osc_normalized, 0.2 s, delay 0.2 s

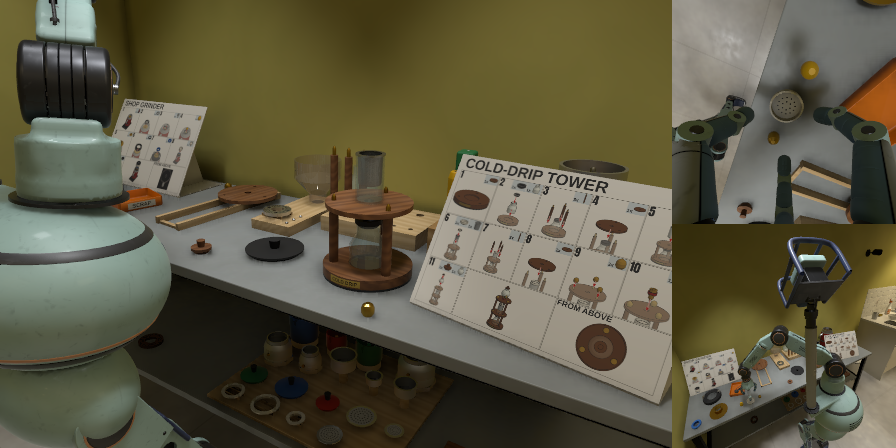R 281 484 96, 0 0 -100, 99 -12 0, 76, tips 0 -46 147, 39 23 146, -39 23 146. Base. Camera -472 -760 473, 79 51 -34, 54 -84 0

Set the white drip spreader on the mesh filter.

[0.004, 0.004, -0.052, 0.000, 0.000, 0.000, -0.08, 0.000, 0.000, 0.000, 0.000, 0.000, 0.000, 0.000, 0.000, 0.000, 0.000, 0.000, 0.000]
